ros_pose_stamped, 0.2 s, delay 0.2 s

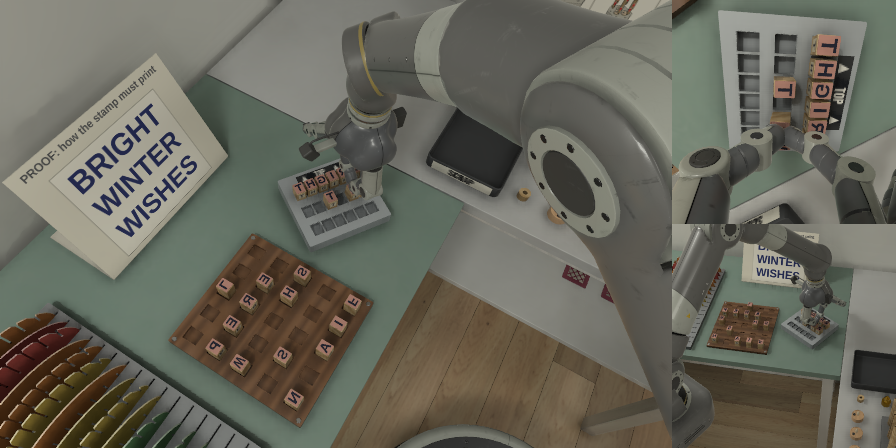R 687 -30 66, 7 0 -100, 99 -8 7, 0, tips 0 -10 175, 30 120 161, 0 7 177, -30 120 161. Camera 310 263 749, 40 -28 -87, -51 -86 5
pose: {position: {x: 0.6874, y: -0.0304, z: 0.0656}, orientation: {x: 0.735, y: 0.678, z: 0.025, w: 0.023}}
gripper: {position: 0.0000}
thumb: {thumb_x: 0.0000, thumb_y: -0.0102, thumb_z: 0.1752}
index: {index_x: 0.0303, index_y: 0.1200, index_z: 0.1612}
middle: {middle_x: 0.0000, middle_y: 0.0072, middle_z: 0.1774}
ring: {ring_x: -0.0303, ring_y: 0.1200, ring_z: 0.1613}

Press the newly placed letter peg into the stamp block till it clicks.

pose: {position: {x: 0.6884, y: -0.0308, z: 0.0535}, orientation: {x: 0.735, y: 0.677, z: 0.025, w: 0.023}}
gripper: {position: 0.0001}
thumb: {thumb_x: 0.0000, thumb_y: 0.0155, thumb_z: 0.1603}
index: {index_x: 0.0303, index_y: 0.1088, index_z: 0.1697}
middle: {middle_x: 0.0000, middle_y: -0.0313, middle_z: 0.1515}
ring: {ring_x: -0.0303, ring_y: 0.1085, ring_z: 0.1699}
